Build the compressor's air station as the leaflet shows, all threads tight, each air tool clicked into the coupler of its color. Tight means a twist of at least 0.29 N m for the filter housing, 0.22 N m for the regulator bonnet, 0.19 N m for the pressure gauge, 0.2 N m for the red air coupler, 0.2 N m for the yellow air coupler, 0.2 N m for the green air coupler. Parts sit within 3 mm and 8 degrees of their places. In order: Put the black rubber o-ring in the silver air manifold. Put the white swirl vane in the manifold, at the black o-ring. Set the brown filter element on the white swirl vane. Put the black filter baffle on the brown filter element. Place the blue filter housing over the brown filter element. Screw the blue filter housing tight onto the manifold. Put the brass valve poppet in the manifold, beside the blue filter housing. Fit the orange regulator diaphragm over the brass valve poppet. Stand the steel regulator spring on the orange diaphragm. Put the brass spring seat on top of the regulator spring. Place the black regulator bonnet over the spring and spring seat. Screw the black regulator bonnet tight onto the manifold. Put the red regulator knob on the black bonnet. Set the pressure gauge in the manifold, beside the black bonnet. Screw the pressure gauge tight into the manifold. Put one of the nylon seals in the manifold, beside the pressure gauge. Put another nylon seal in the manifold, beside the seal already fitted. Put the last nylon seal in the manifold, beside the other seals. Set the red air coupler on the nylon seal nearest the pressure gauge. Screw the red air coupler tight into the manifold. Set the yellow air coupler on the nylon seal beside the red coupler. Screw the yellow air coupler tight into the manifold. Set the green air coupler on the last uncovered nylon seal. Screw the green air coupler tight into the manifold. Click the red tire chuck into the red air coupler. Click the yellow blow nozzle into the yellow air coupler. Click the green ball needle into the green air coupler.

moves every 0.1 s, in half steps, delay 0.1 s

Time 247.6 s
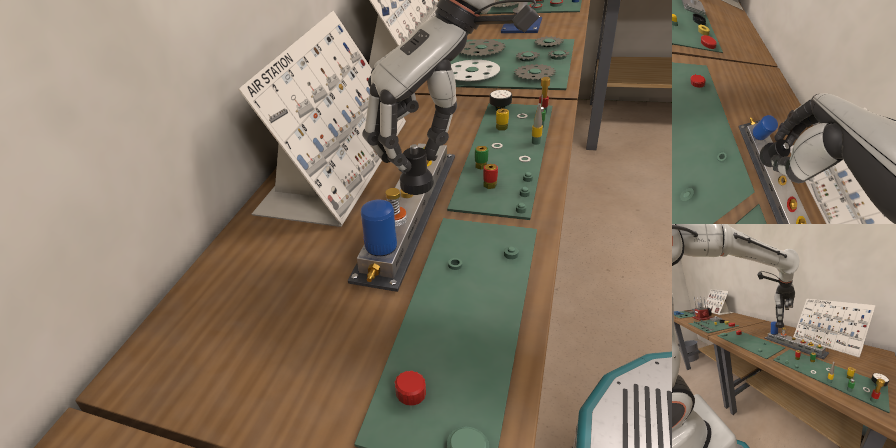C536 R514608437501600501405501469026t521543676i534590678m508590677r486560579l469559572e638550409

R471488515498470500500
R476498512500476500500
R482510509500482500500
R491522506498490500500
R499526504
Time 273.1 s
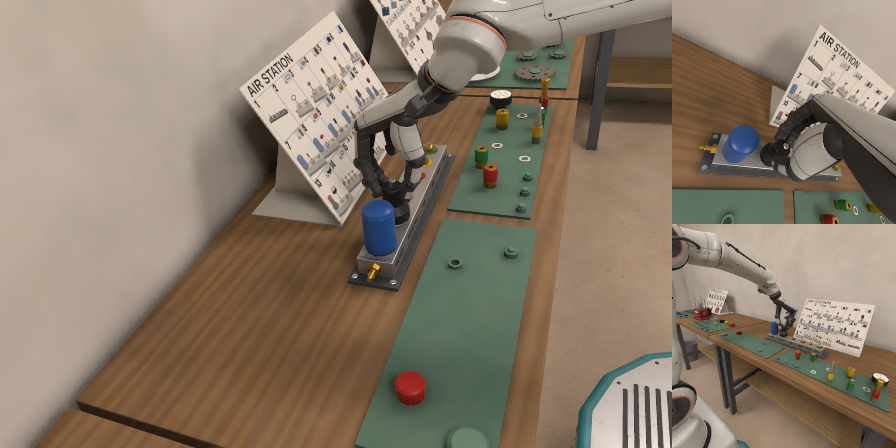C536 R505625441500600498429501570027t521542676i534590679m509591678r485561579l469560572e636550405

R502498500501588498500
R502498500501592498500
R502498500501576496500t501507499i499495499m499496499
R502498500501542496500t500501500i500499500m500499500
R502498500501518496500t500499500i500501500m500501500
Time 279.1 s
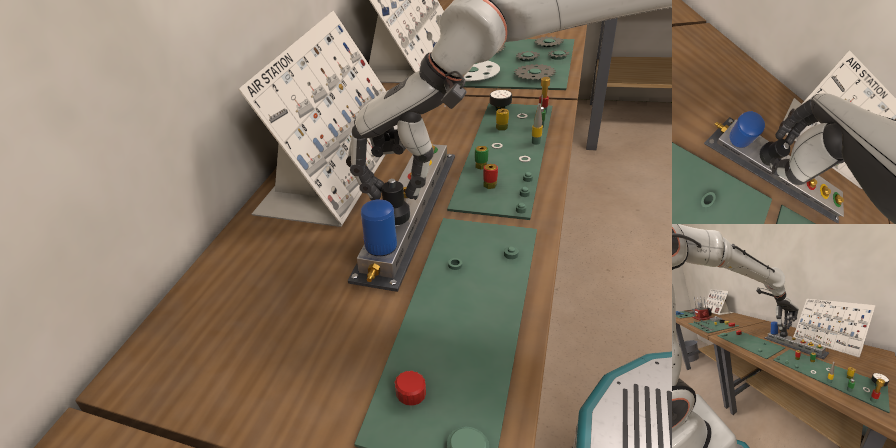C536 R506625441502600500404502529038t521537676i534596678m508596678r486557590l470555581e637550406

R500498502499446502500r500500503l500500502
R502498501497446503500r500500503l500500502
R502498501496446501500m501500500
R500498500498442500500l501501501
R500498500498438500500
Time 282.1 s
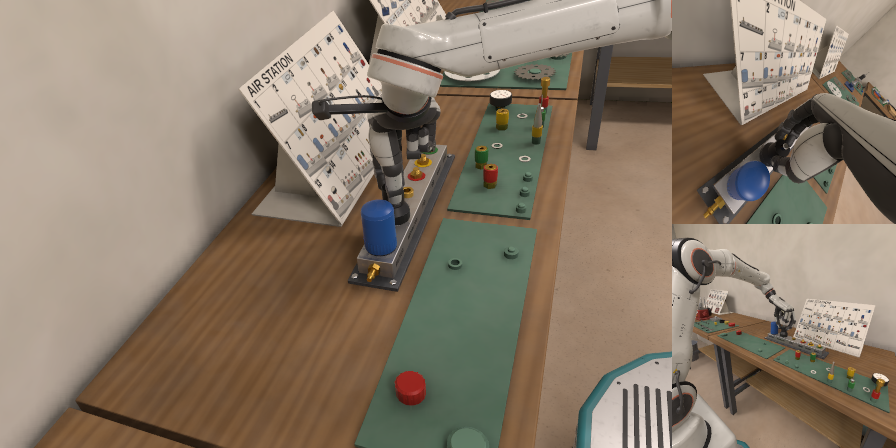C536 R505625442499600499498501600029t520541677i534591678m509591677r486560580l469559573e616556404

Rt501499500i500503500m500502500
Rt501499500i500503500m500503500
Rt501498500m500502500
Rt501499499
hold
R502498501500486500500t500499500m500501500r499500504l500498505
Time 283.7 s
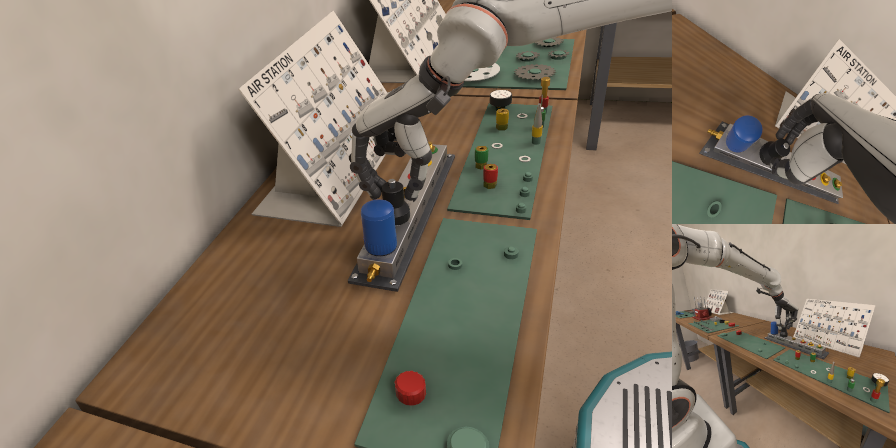C536 R506625441502600500410502543038t522537676i534596678m509596678r486557594l469556584e637550406

R503498503497448503500
R502498501497448503500
R500498502499448502500
R500498502498446500500
R502498501496442501500
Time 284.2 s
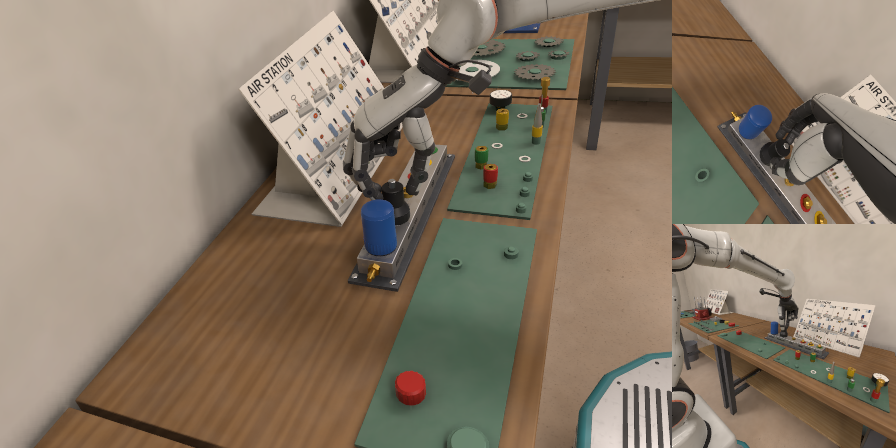C536 R506625441501600501400501494038t522537676i534596678m509597678r486557594l469556584e634551409

R502498501496436501500
R500498502498442500500t500503500i500497500m500497500
R500500500498464499500t500504500i500496500m500496500
R502500500498486499500i500496500m500496500
R502498500498494500500t500503500i500496500m500496500
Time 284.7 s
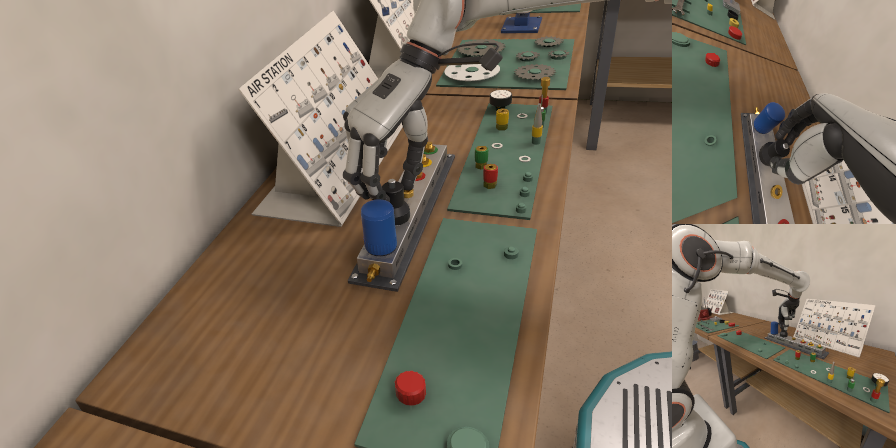C536 R506625441501600501415501448033t522540676i534594678m509594678r486557594l469556584e624554417

R502498500498504500500t500503500i500501500m500501500
R502498500498534499500t500505499i500498499m500498499r500500499
R504498499500558500500t501515496i499493498m500493497r500500496l501500497
R503498497502564501500t503524493i498487497m500488496l501501496
R501498498502560501500t504525492i498487496r500500496
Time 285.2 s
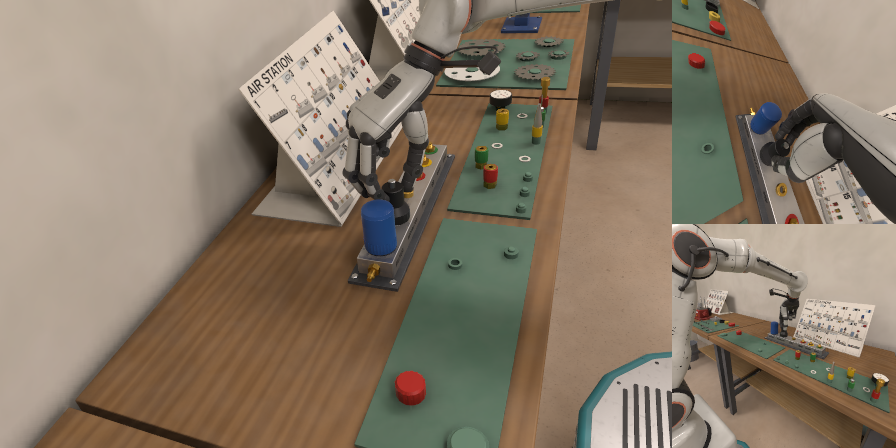C536 R506625441502600500406501466029t520542676i534592678m509592677r486557592l470556583e628553414

R502498500500558502500t504525492i498486496m499487496r500500496l501501497
R502496500502556501500m499488496r500501496l501501497
R502496500502554500500t504524493r500501496l500501497
R501498498502552500500t504523493i498487497m500490496r500501496l500501497
R502498500502552500500t504522493i498488497r500501496l500501497
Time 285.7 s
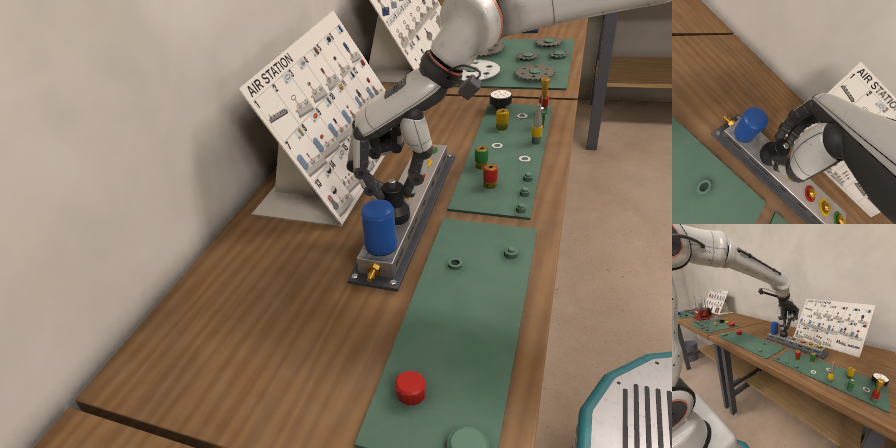C536 R506625441501600498402502520026t521543676i534591678m508591677r486558586l470558577e637550407

R504498499502552500500t504521494i498489497r500501496l500501497
R501498498502554500500m500491497l500501497
R502498500504558499500t503519494r499502498
R502498500501564498500t503519495i498489497m500492497r499502498
R500500500501578498500
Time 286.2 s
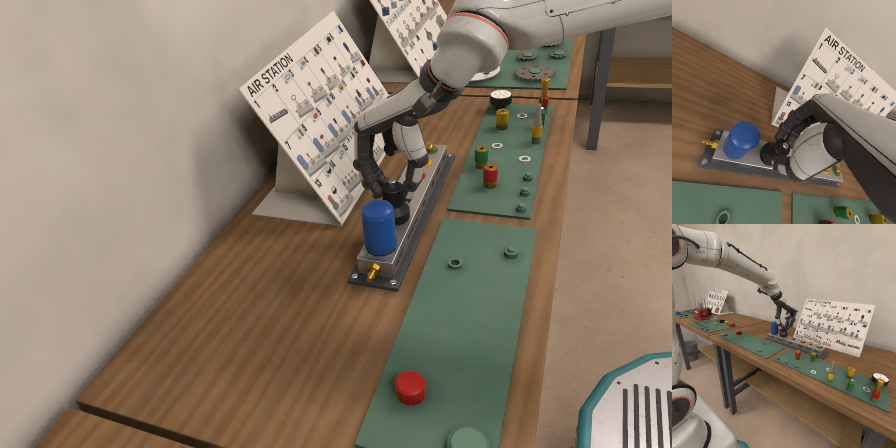C536 R505625441500600498424501565027t522543676i534591678m509591677r486559581l469560573e636550405

R500498500501588498500t503518495i498490497r500501499
R500498500501590498500r500501499
R500500500501578496500t502512497i499494498m500495498
R500500500501548496500t500503500i500499500m500499500r499500500
R500498502501518496500t500499500i500501500m500501500r500499500
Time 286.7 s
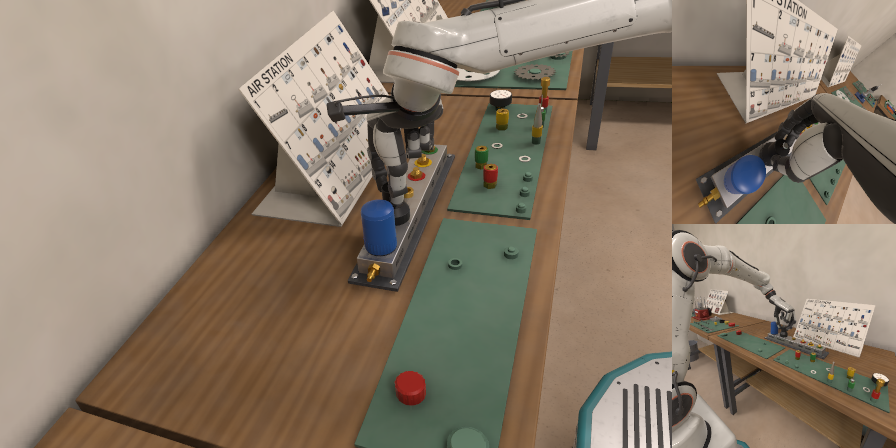C536 R505625442499600498491502600027t522542676i534591678m509590677r486561579l469560572e618555404

R502498501500506498500i500502500m500501500
R502500501500492498500t501499500i500502500m500502500
R502498501500456500500t501498500i500503500m500503500
R504498501500424500500t501497500i500503500m500504500
R506496501500412502500m500502500
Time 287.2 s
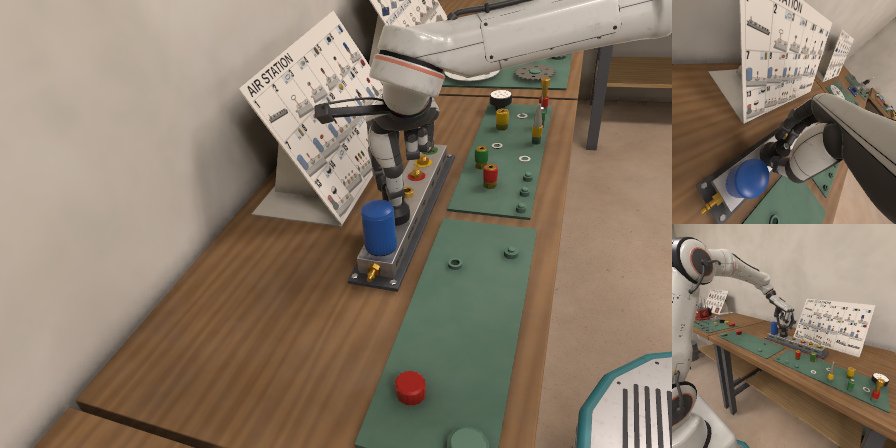C536 R505626442501600498485502599033t522539677i534594678m509593678r486560580l469560572e619555404

R504496499499410502500t500499500r500499505l501498504
R504494501499422504500l500498504
R502494501499434504500i499500500m500501500r500496506l501497508
R502496501499440504500t499500500r500499508l500499505
R502498501499444504500l500500504
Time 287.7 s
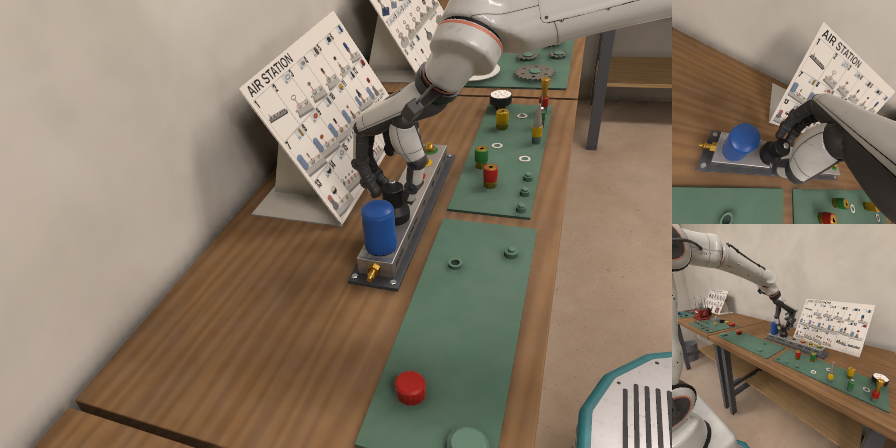C536 R505626441503600499421503562037t522537677i534596678m509596678r486558585l469557577e635550405

R503496503497448505500r500501505l500500502
R503496503497450503500r500500503l501500502
R502496501499450502500l501500502
R502498501499448502500l501500502
R502498501499446502500
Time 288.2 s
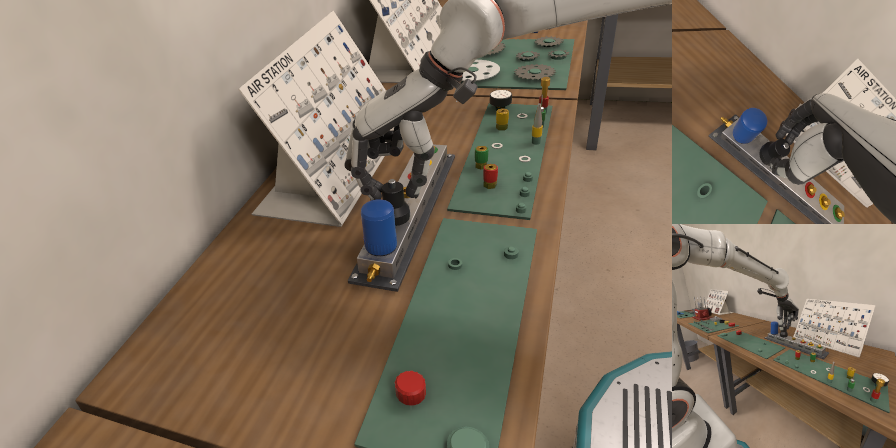C536 R506625441502600500401502516038t521537677i533596678m509596678r486557593l469556583e636550407

R500498502498446500500l500499501
R500498500496442501500
R502498501496436501500
R502498501498440500500t500504500i500497500m500497500
R500498500498464499500t500505500i500495500m500495500
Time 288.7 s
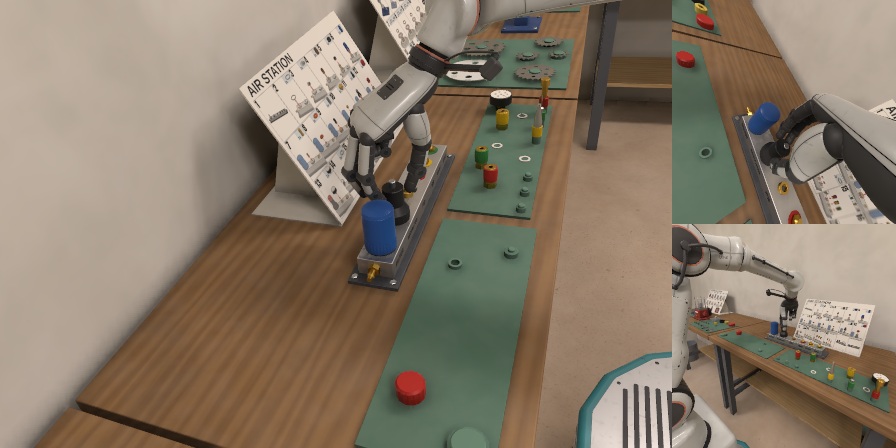C536 R506625441501600501408501462038t521537677i533596678m509596678r486557594l469556584e628553414

R502498500498484499500t500505500i500495500l501500500
Rt500504500i500495500m500495500
R502498500498504500500t500505498i500497499m500498499
R502500500498530500500t501515496i499493498m500493497r500500496l500500497
R504500499500556500500t502524492i498490496m500490495l501500496
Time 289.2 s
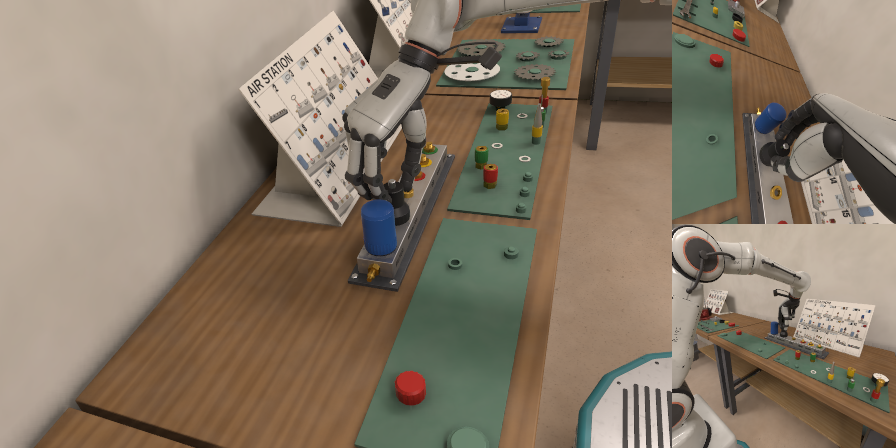C536 R506625441501600501415501447029t521541677i534592678m509592678r486557594l470556584e623555417

R504498499500566500500t503523493r500500496l501501496
R502496500500560500500r500500496l501501496
R501496498502556501500t504523493i498489497m499489496r500500496
R501496498502554501500t504524493i498488497m499488496r500501496l500501497
R502496500502554501500r500501496l500501497
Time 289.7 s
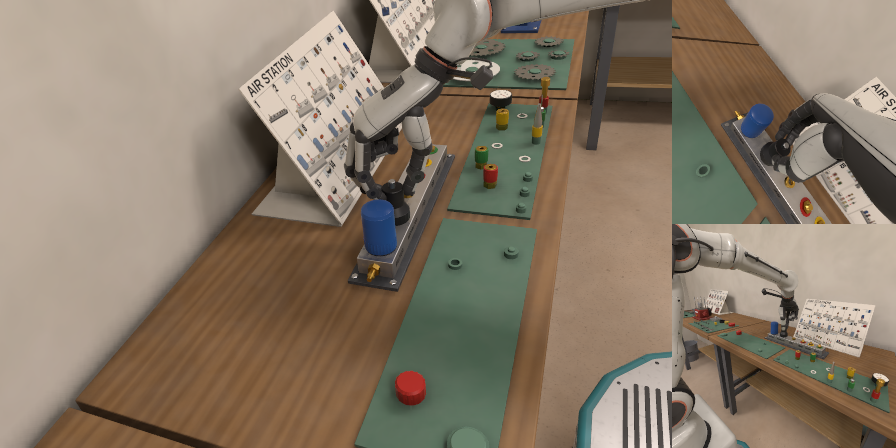C536 R506626441502600499400502498027t521544676i533591677m509592677r486557587l470557578e634551409

R502496500502554500500m500489496r500501496l500501497
R502498500502552500500t503523493r499501496l500501497
R502498500502552500500t503521493m500490496l500501497
R502498500504554499500t503520494i499489497r499502498l500501498
R502498500504556499500
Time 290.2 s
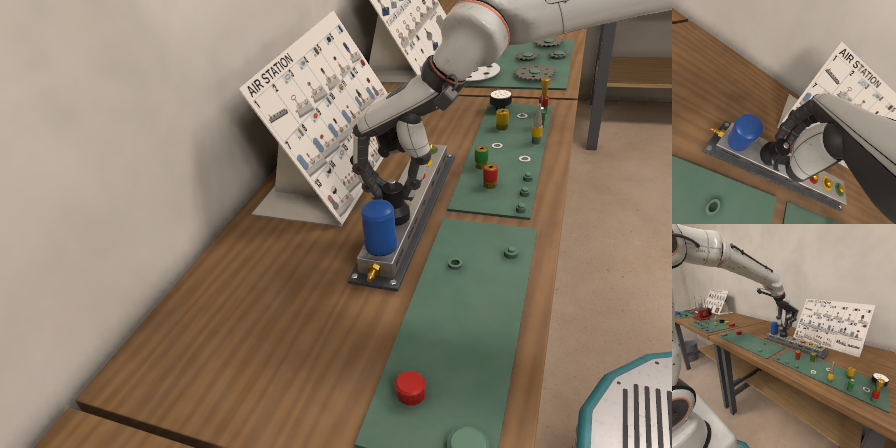C536 R506626441501600498412502547027t521544676i533592678m509592677r486558581l469559573e638550406

R500498500501562498500t502520494m500491497r500502499
R500498500501576498500t502519494r500502499
R500498500501586498500
R500498500501592498500
R500498500501580496500t502514496i498493498m500494498
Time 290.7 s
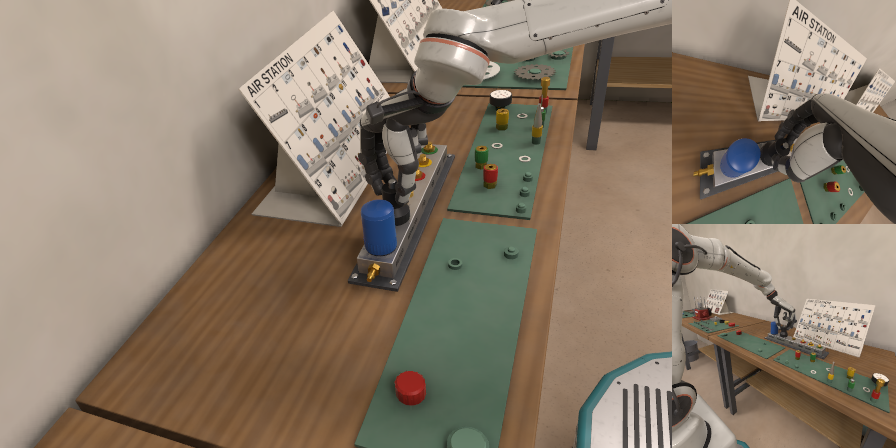C536 R505626441499600498460502591027t521543676i534591678m509591677r486561580l469559572e628552404

R500498502501548496500t500504499i500498499m500498499
R502498501501520498500t501500500i500501500m500501500
R502498501500508498500t501499500i500502500m500502500
R502498501500494498500t501499500i500503500m500502500
R502498501500460498500t501498500i500503500m500503500
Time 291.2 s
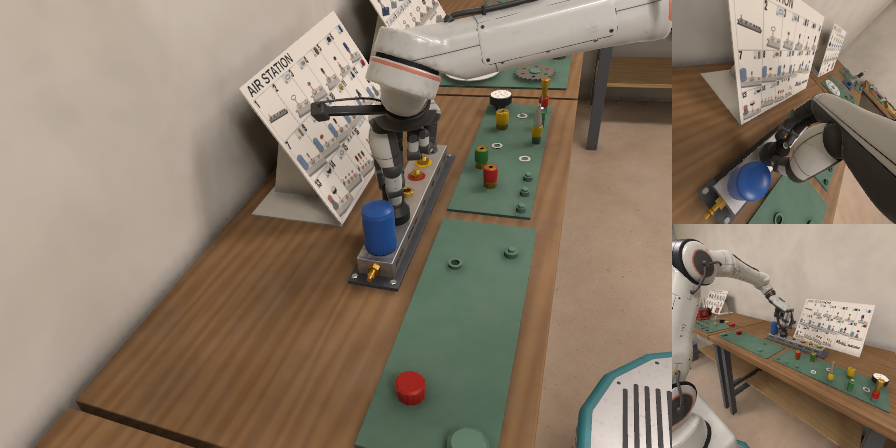C536 R505625442499600499500501600030t521541676i534593678m509593677r486561580l469559572e615556403

R504498501500428500500i500502500
R504496501499412502500m500501500
R504496501499408502500t500499500r500499501l500499501
R504496501499420504500t500498500r500500504l500499502
R504496501499432504500r500500506l501497507
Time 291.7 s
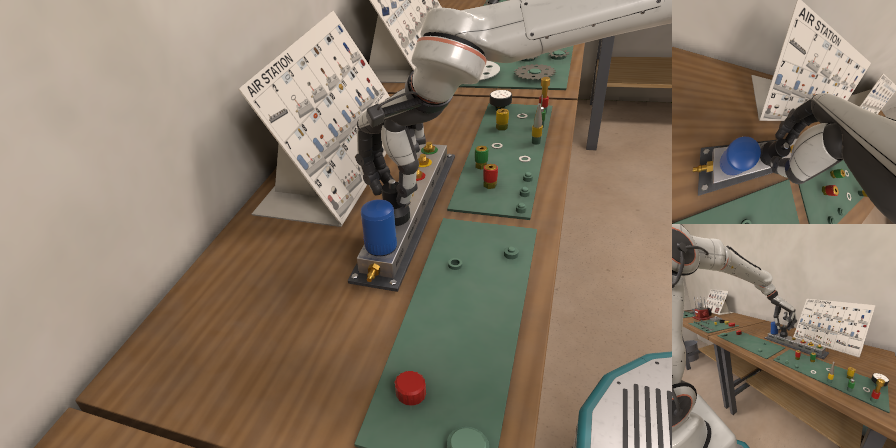C536 R505626441503600499441503581035t522539676i534595678m509595677r486561580l469559573e631551405

R504496501499438504500m500501500r500499505l501499505
R502496501499444504500i499501500r500495506l501499503
R502496501499448504500t500499500r500497507l500500502
R502498501499448502500r500499506l500500502
R502498501499448502500r500500503l500500502
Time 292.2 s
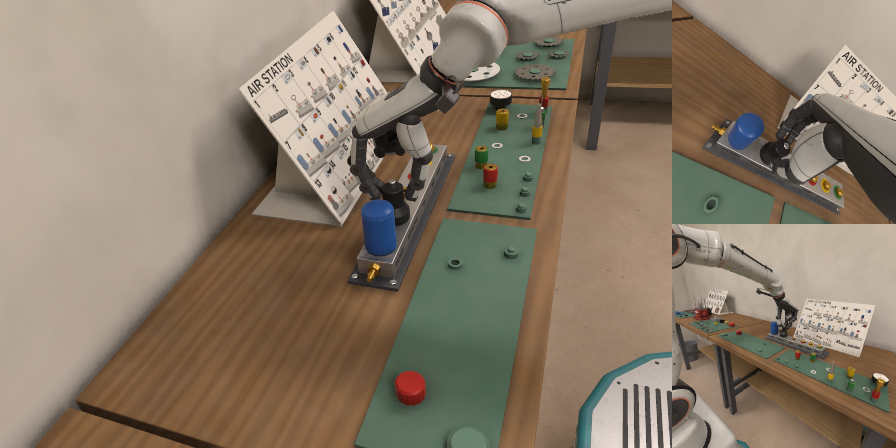C536 R506626441502600500406502535037t522537676i533596678m509596677r486556590l469556579e637550406

R500498502497450503500r500500502l501500502
R500498502496448501500l501500502
R500498502498446500500l500500502
R502498501498442500500l500500502
R502498501496438501500
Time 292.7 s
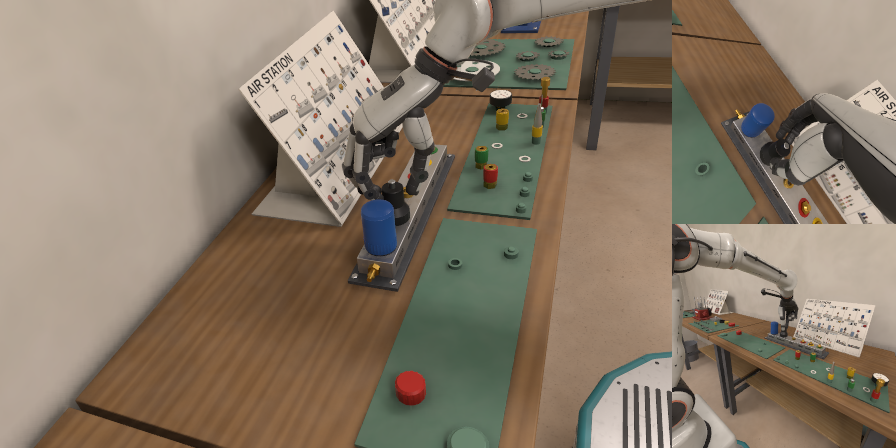C536 R506626441502600501401502486038t522537676i533596678m509596677r486557594l469556582e632551410

R500498502496438501500t500502500i500499500m500498500l501499502
R500498500498458500500t500504500i500496500m500496500
R502498500498482499500
R504498499498494499500t500504500i500496500m500496500
R502498500498496500500t500503500i500496500m500501500
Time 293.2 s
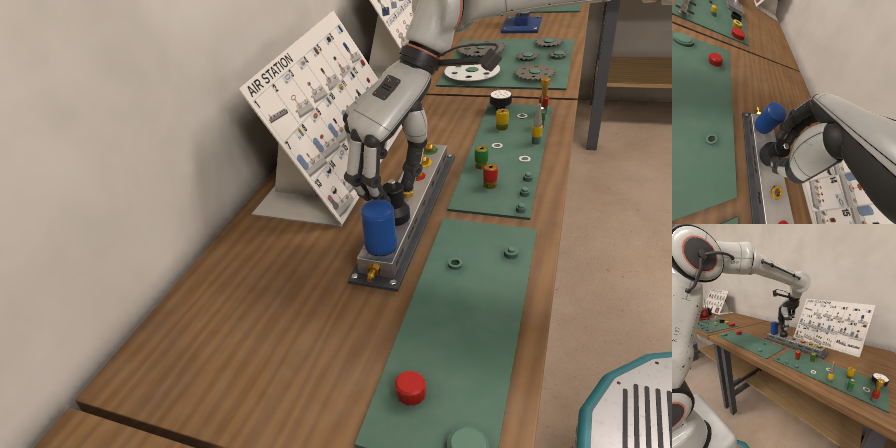C536 R506625441501600501415501447032t522540676i533593678m509593678r486557594l470555585e623555417

Rt500503500i500501500
Rt500508498i500497499m500496498r500500498l500500499
Rt501516496i499493498m500491498r500500496l501500496
Rt501510497i499494498m500494498r500500496
R502498500500504500500t501514496i499493498m500493498r500500496l501501496
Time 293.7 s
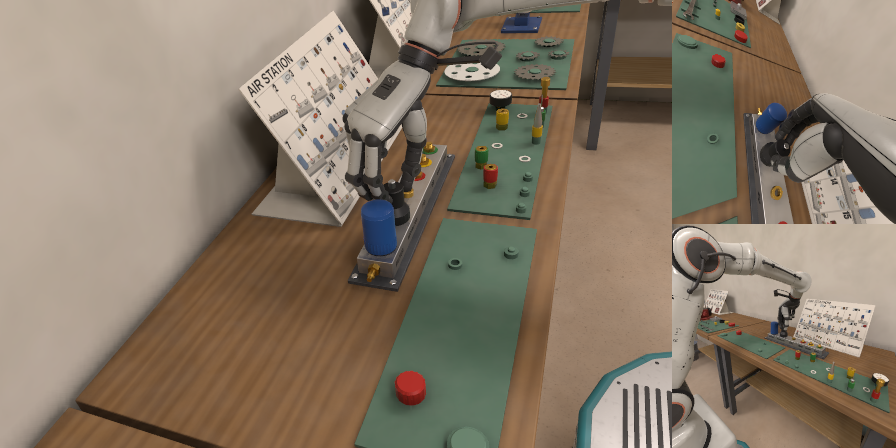C536 R506625441501600500416501445028t522543676i534592678m509592677r486557592l470556583e623555417

R502498500500528500500t501517495i499493498m499492497r500500496l501501496
R502498500500556500500r500500496
R502498500500566500500t502519494i499491498m499491497r500501496l500501497
R502498500502562500500t503522493i499490497m500490496r500501496l500501497
R502498500502558501500t503524492i498489497m500488496r500501496l500501497
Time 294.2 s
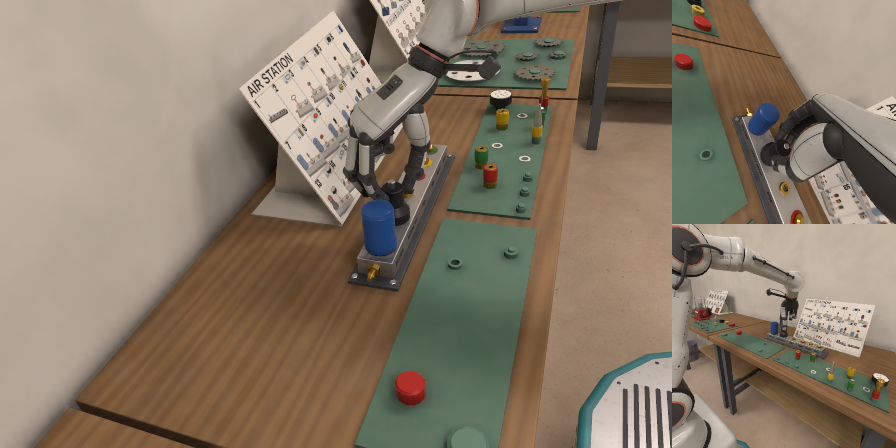C536 R506626441502600499403501475027t521543676i534591677m508592677r486557586l470557577e630552412

R502498500502554501500r499501497l500501497
R502498501502554501500r499501497
R502498500502554500500r499502498l500501498
R502498500502552500500
R502498500502552500500
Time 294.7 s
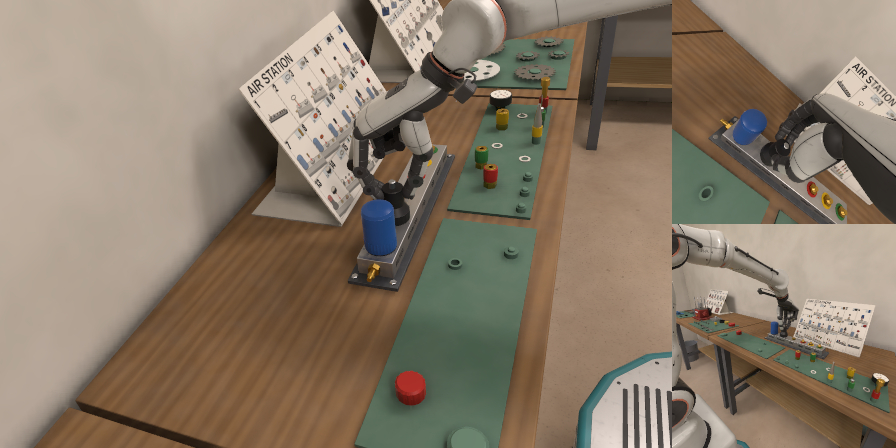C536 R505626441501600498404501527026t522544676i533591677m509592677r486558580l469559573e637550407

R502498500501554498500t502523493m499489496r500502499
R502498501501556498500
R502500501501562498500
R502500501501576498500
R502500501501586498500
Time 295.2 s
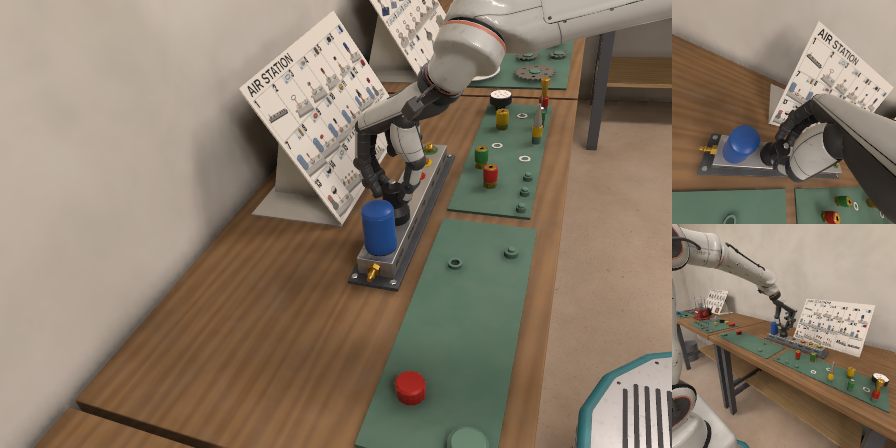C536 R505626441500600498431501573026t522544676i533591678m508591677r486561579l469559572e635550405

R502500501501590498500t501522493
R502500501501582496500t500516495i499492497m500492497
R502500501499554496500t500506498i500497499m500498499
R502500501499522496500t500499500i500501500m500501500
R504500501499506496500i500502500m500501500
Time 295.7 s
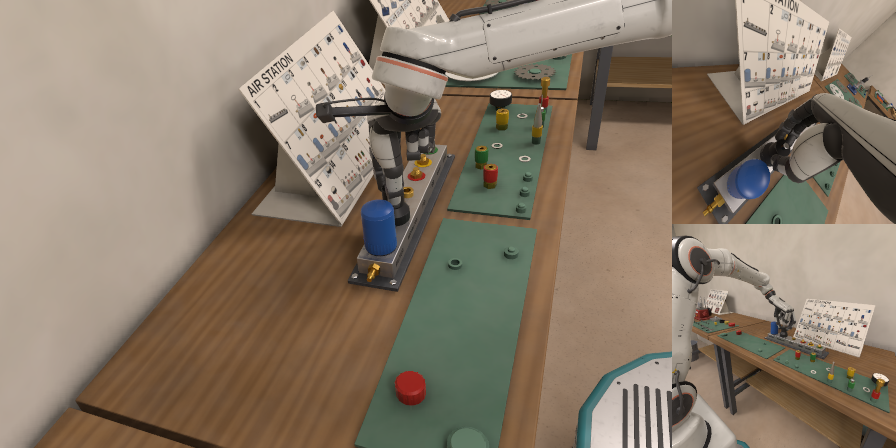C536 R505626442498600499496501600027t522542676i534591677m508591677r486561579l469559572e617556404

R504500501499496496500t500499500i500503500m500502500
R502500501500464498500t500499500i500502500m500503500
R502498501500430500500t500499500i500502500
R504496501499412502500t500499500i499500500m500501500
R504496501499408502500
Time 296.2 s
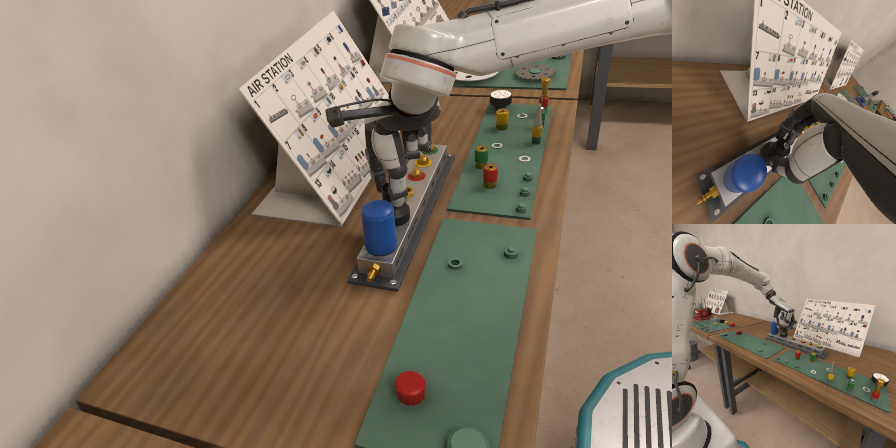C536 R505626442501600499474501596034t523540676i534595677m508595677r486561579l469559572e622554404

R504496501499420504500t499498500r500499502l501498503
R504494501499432504500i501500500r500500504l501498505
R502496501499438504500r500500504
R502496501499442504500r500499503
R503496503497446505500l500500501
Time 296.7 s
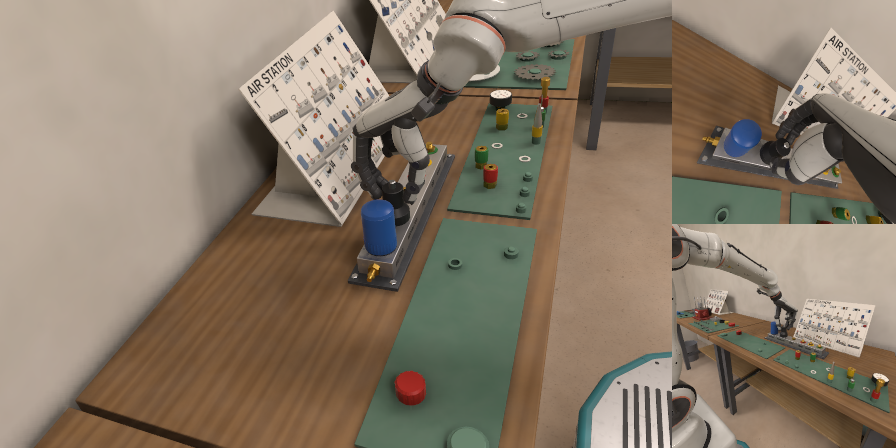C536 R506626441503600500416503554035t522538676i534595677m508595677r486560583l470557576e636550405

R501496504497448503500i500501500m500501500r500499503l500499502
R500496502499448502500
R500496502499448502500r500500503l501500502
R500496502497448503500t499499500r500500503l501500502
R500498502497446503500l501499503
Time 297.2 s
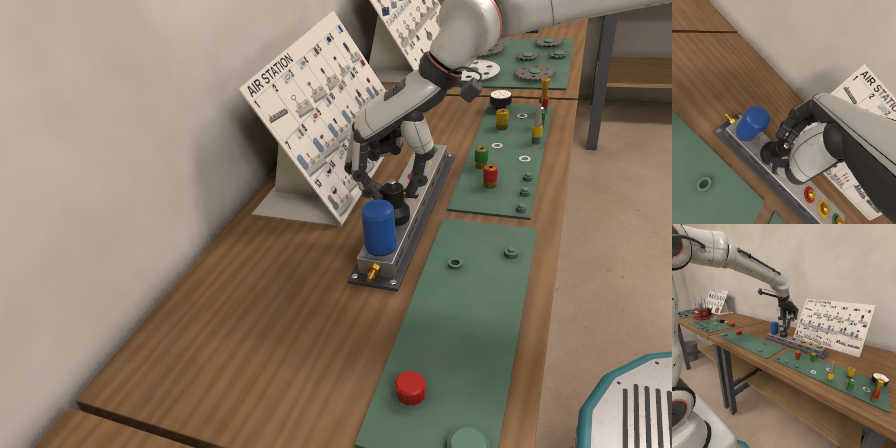C536 R506626441502600501400502507036t522538676i534596677m508596677r486559587l469556579e635550408

R500498502499442502500r499500503l501499503
R500498502498438500500r499500503l500500503
R500498502496436501500t500501501m501499501r500498504l500500503
R500498502496458501500t500503501i500497501m501496501
R500498502498480500500t500504500
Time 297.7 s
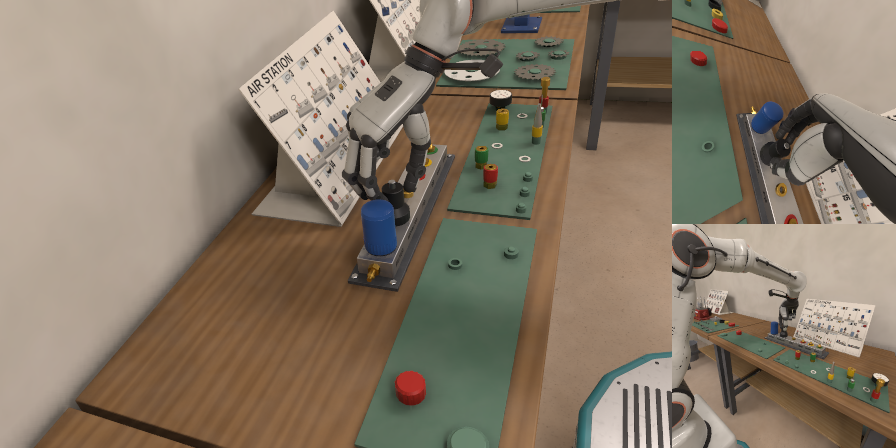C536 R506626441501600501411501454037t521537676i534596677m509596678r486558592l470555584e625554415

Rt500506500i500496500m500494500
Rt500501499i500499499m500498499
R502498500498524499500t500508498i499496499m499495498r500501498l501500498
R502498500500552500500t501516495i499493498m499492496r500500496l501501496
R504496499500564502500t502523493i498489497m499489495r500500496
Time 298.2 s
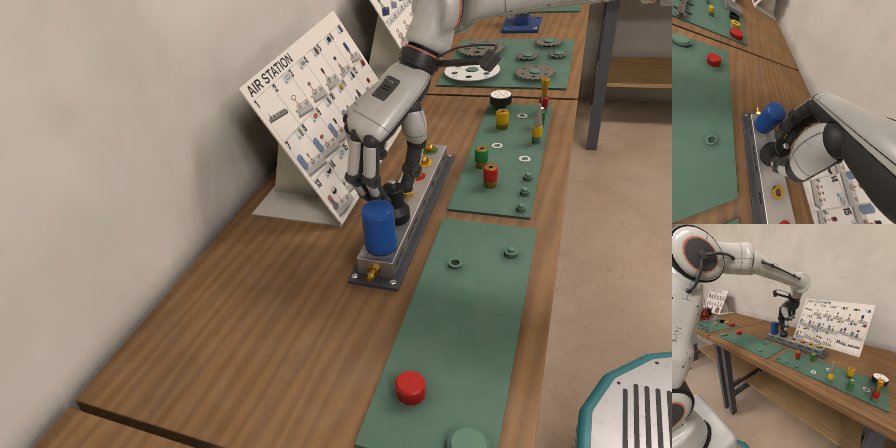C536 R506626441502600500412501452030t521541676i534592678m509592678r486557593l470555584e624554416

R504496499500562502500t503526492i498488497m500488495r500500496l501501496
R502496500502558501500m500487495r500500496l501501496
R502496500502556501500r500500496
R502496500502554501500t504524493m499488496r500501496l500501497
R502496500502552500500t504522493i498489497r500501496l500501497
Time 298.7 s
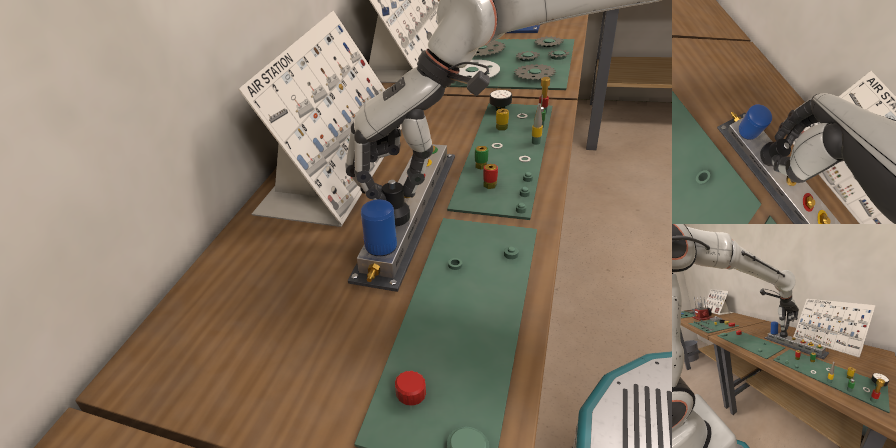C536 R506626441501600498400501506027t520543676i534591678m509591677r486557587l470557578e635550408

R502496500502552500500
R502496500502552500500t503520494i498490497m500490496r499501496l500501497
R502496500504554499500t502519494i498491497
R502496500504558499500r499502498l500501498
R502496500501562498500t502518495r500502499l500501499
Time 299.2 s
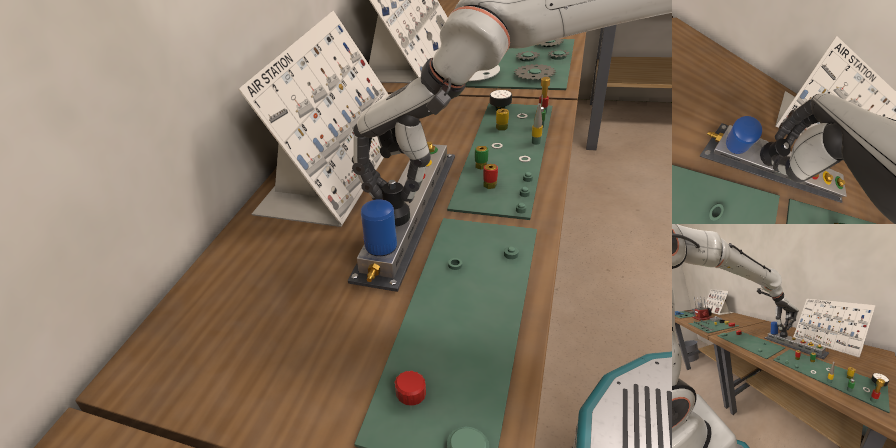C536 R505626441501600498416501554027t521543676i534591678m509591678r486558581l469559573e637550405

R502496500501572498500r500502499
R500496502501586498500
R500496502501590498500t502519494r499501499
R502498501501584496500t501516496i499492498m500492497
R502498500501556496500t501506498i500497499m500497499r500500499
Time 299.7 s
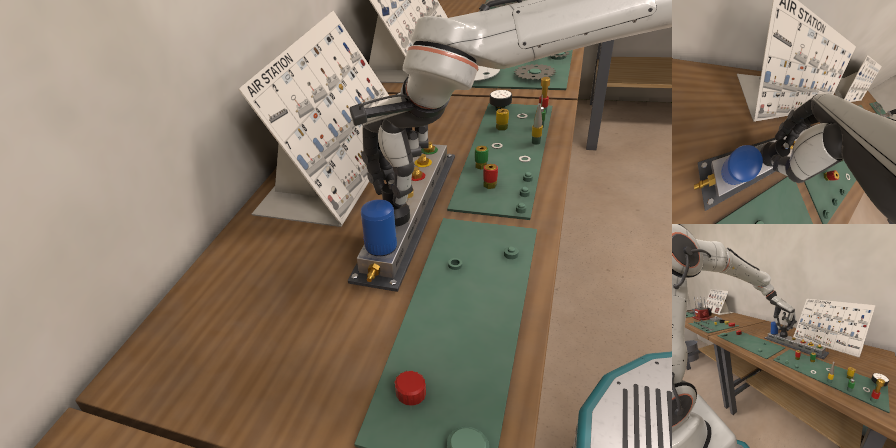C536 R505626442499600498472502596027t522543676i534591678m509591678r486560580l469560572e624553404

R502498501501524496500t500500499i500501500m500501500r501500500
R502498501500508498500t500499500i500502500m500501500
R502496501500500498500t500499500i499503500m500502500
R504498501500468498500t500499500i500503500m500503500
R502500501500432498500t500498500i500502500
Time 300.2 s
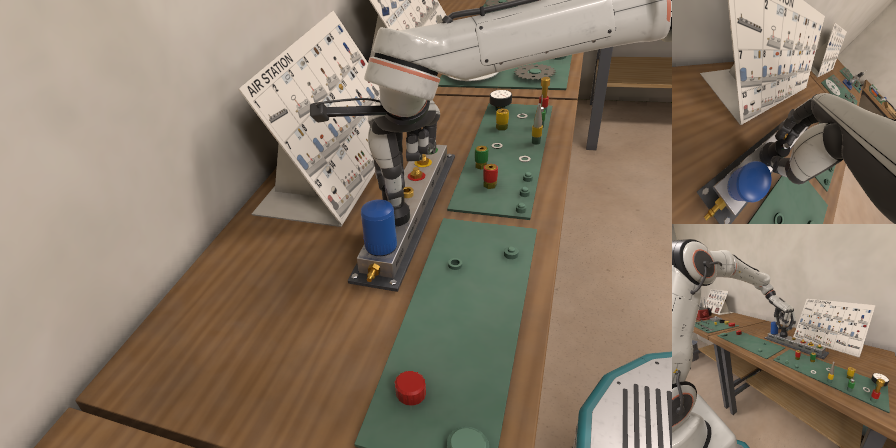C536 R505626442500600499499501600032t521540676i534593678m509593678r486560580l469560572e615557404

R504496501498412500500
R504496501499406502500m500501500r499499502l500499501
R504496501499418504500t500499500m500501500r500496504l500499502
R504496501499430504500r500498508l501497507
R504496501499440504500r500499506l501498504
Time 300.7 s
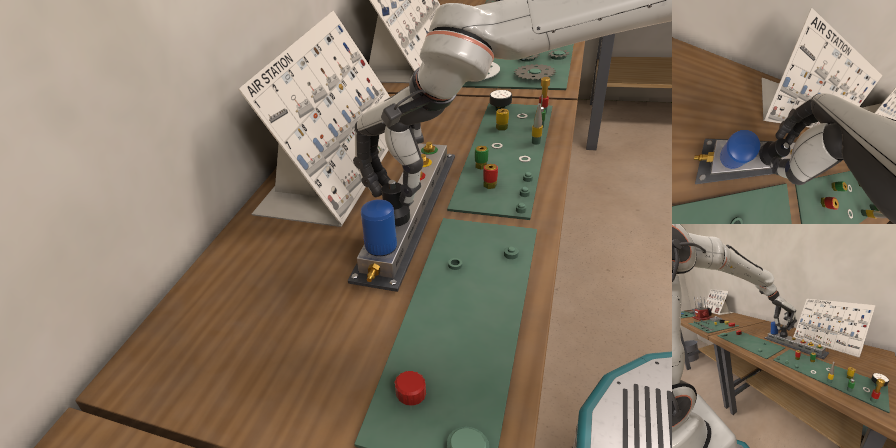C536 R505626441503600499432503573036t521538676i534595678m509596678r486559582l469559573e633551405

R502498501497442505500i500501500r500500504l501498507
R502496501497444505500t500499501r500500503l501499506
R502496501499448504500r500500503
R502496501499450502500r500500503
R500498502499448502500r499500503l500500501
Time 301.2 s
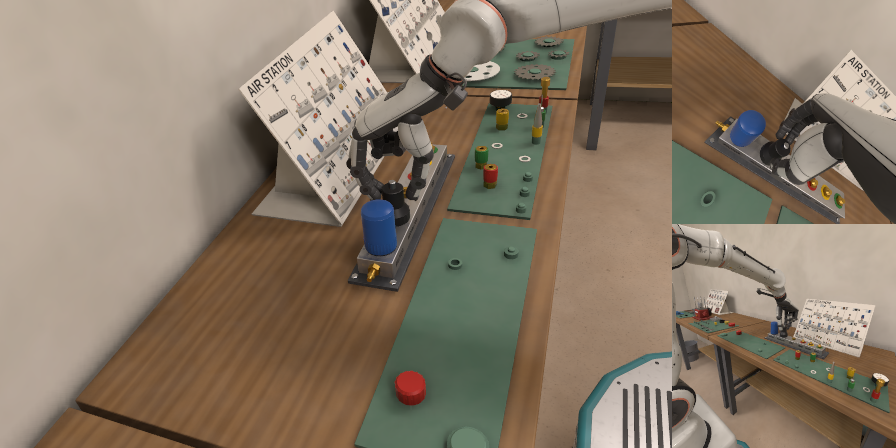C536 R506626441502600500404502527038t521537677i534596678m509596678r486557590l470556583e637550407

R500500502497448503500r499500503l500500501
R502498501496448501500r500500502
R502498501498442500500
R500498502498438500500
R500500502496436501500t500503500m500498500
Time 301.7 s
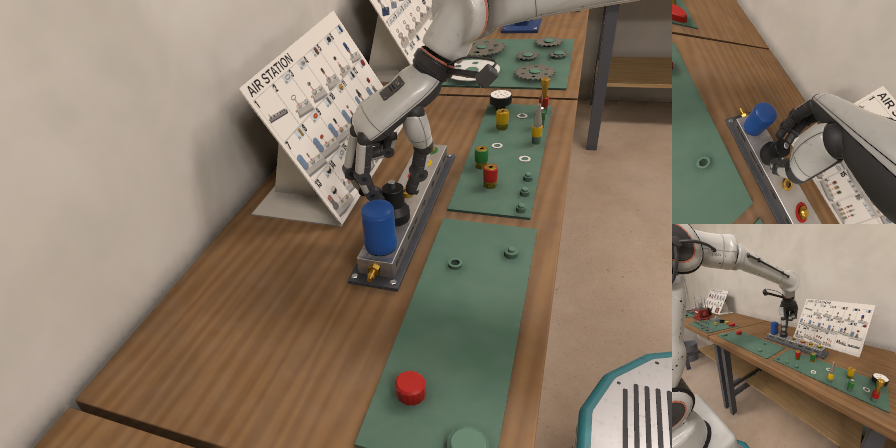C536 R506626441501600501403502477038t521537677i534596678m509596678r486557593l470556585e631552412

R500500500496452501500t500507500i500496501m500495500
R502498500498476500500m500495500
R502498500498492499500t500505500i500495500m500495500
R502498500t501504499i500498499m500498499
Rt501513496i499494498m500494497r500500498l501500498
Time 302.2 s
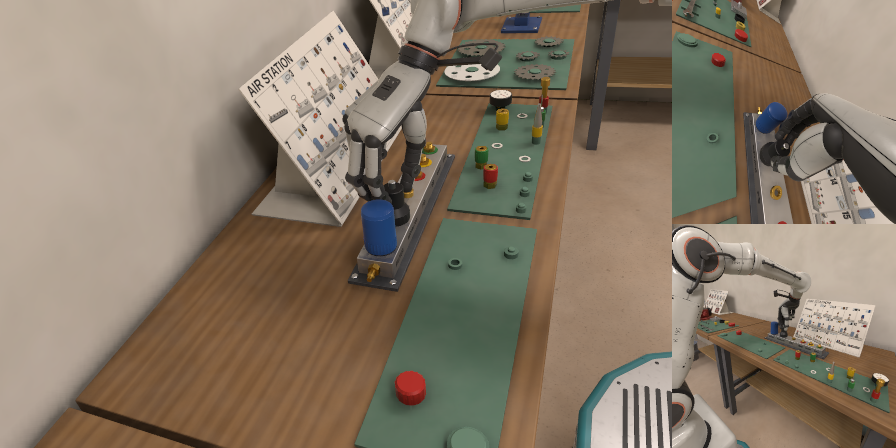C536 R506626441501600501417501445030t521541678i534593679m509592679r486557593l470556585e623555417

R502498500500500500500t502520494i499491498m500491496r500500496l501500496
Rt502521493i499491497m499490496r500500496
Rt502519495i499492498r500500496l501501496
Rr500500496l501501496
Rt502519495m500491497r500500496
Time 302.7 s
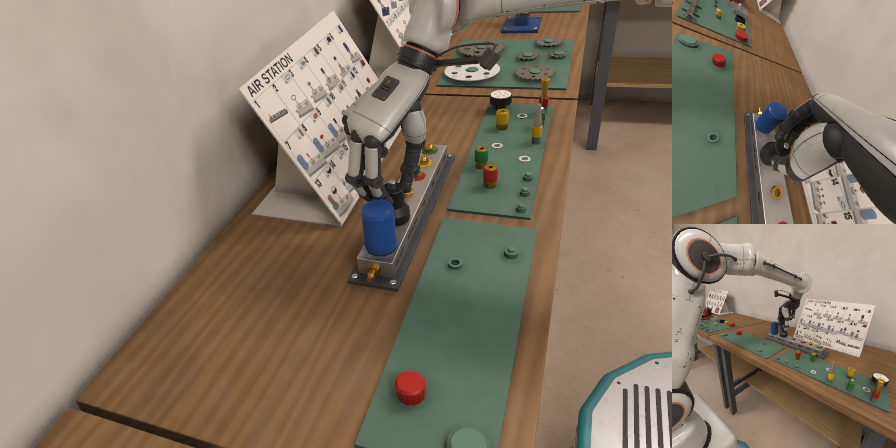C536 R506626441501600500417501445027t521543676i534591678m508591678r486557589l470556580e622555417

Rr499501496l500501497
Rr499501496l500501497
hold
R502498500500502500500r500501497l500501497
R502498500500524500500t502521494i498492498
